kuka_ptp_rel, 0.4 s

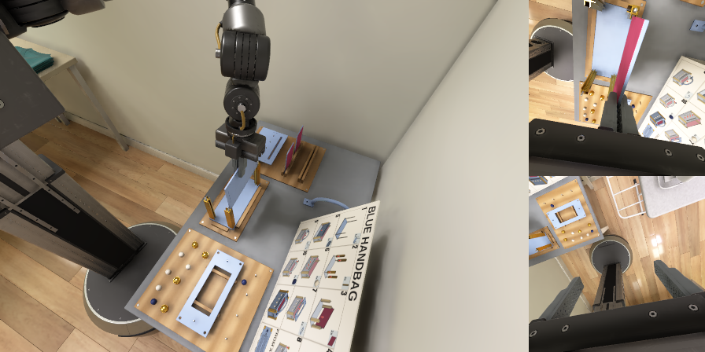R joints 136 27 -95 137 -68 39 -154, 336 -154 516, 0 0 -100, 0 -100 0, 110. L joints 100 58 -124 118 -55 -2 -117, 430 343 222, 3 -20 -98, 99 12 1, 3. Torso joints 861. Camera 676 56 735, -29 50 -82, 85 53 2

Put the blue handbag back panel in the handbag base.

R: PTP_REL {A1 0.13, A2 0.12, A3 0.06, A4 0.01, A5 -0.03, A6 0.17, A7 -0.06}
L: PTP_REL {A1 -6.49, A2 1.85, A3 2.61, A4 -3.18, A5 3.26, A6 -0.85, A7 -5.37}
L: GRIP(0.0)
SET_torso({t1 -0.9})
